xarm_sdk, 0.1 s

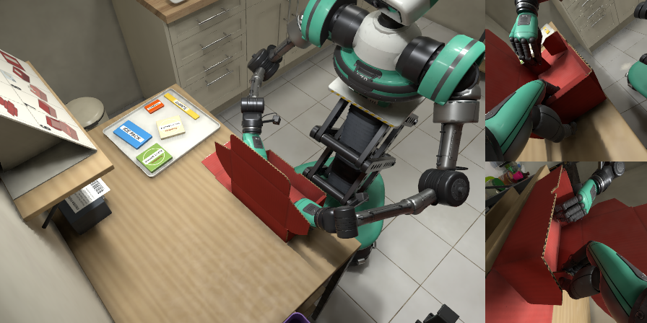R 533 -87 871, 56 -1 -83, 27 95 17, 0, tips 15 38 123, 21 49 124, 3 52 126, -12 54 120, -28 49 109. L 512 124 838, 0 -8 -100, 5 100 -8, 30, tips 15 -25 125, 21 -70 125, 4 -69 126, -13 -70 121, -27 -71 110. Base. Camera 965 362 1785, -41 -44 -80, -71 70 -3
right.set_servo_cartesian([532.6, -87.3, 871.5, 168.3, 32.3, 157.7])
right.set_gripper_position(0)
right.move_thumb(14.6, 38.1, 123.1)
right.move_index(21.3, 49.1, 124.2)
right.move_middle(3.4, 52.0, 126.0)
right.move_ring(-12.2, 54.1, 119.9)
right.move_little(-28.0, 49.2, 109.3)
left.set_servo_cartesian([512.3, 124.5, 837.6, -175.6, 0.2, 176.9])
left.set_gripper_position(263)
left.move_thumb(15.1, -24.8, 124.7)
left.move_index(21.1, -69.7, 125.4)
left.move_middle(3.9, -69.3, 126.1)
left.move_ring(-12.6, -69.9, 121.5)
left.move_little(-27.1, -71.1, 109.5)
base.move(0.0, 0.0, 0.0)

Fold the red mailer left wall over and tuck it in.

right.set_servo_cartesian([533.0, -88.2, 862.8, 168.8, 31.5, 157.9])
right.move_thumb(22.3, 60.1, 114.1)
right.move_index(19.1, 28.1, 112.3)
right.move_middle(3.9, 47.8, 124.1)
right.move_ring(-11.6, 49.3, 117.5)
right.move_little(-27.9, 49.2, 109.3)
left.set_servo_cartesian([513.2, 124.7, 836.8, -175.6, 0.1, 176.9])
left.set_gripper_position(74)
left.move_thumb(17.7, -46.8, 120.2)
left.move_index(21.1, -67.2, 125.4)
left.move_middle(3.9, -65.2, 125.7)
left.move_ring(-12.6, -57.3, 117.5)
left.move_little(-27.2, -59.6, 108.0)
base.move(0.0, 0.1, 0.0)
